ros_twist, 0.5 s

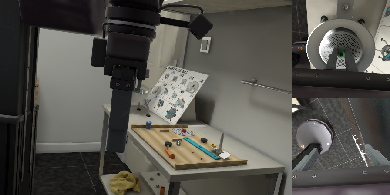R 212 -402 250, 0 0 -100, 0 -100 0, 110. L 246 682 124, -1 -1 -100, 92 39 -1, 17. Base. Camera 222 -759 360, 6 98 -18, 99 -3 13

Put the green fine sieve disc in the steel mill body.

right_twist: {linear: {x: 0.000, y: 0.000, z: 0.000}, angular: {x: 0.00, y: 0.00, z: 0.00}}
right_gripper: {position: 0.110}
left_twist: {linear: {x: -0.001, y: 0.000, z: -0.062}, angular: {x: 0.01, y: 0.00, z: 0.00}}
left_gripper: {position: 0.012}
cmd_vel: {linear: {x: 0.000, y: 0.000}, angular: {z: 0.000}}
